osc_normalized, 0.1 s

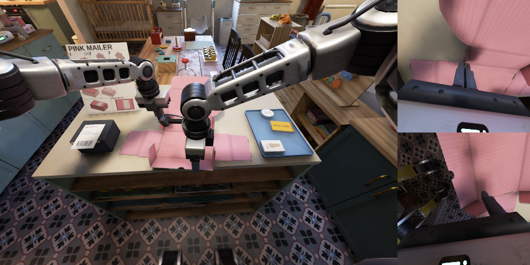R 359 -5 87, 0 0 -100, 100 -10 0, 79. L 561 140 69, 3 -9 -100, -15 -98 9, 2. Base. Camera 118 -2 476, 66 -2 -75, -3 -100 0

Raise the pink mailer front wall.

[-0.003, 0.007, -0.070, 0.000, 0.000, 0.000, -0.44, 0.000, 0.000, 0.000, 0.000, 0.000, 0.000, 0.99, 0.000, 0.000, 0.000]
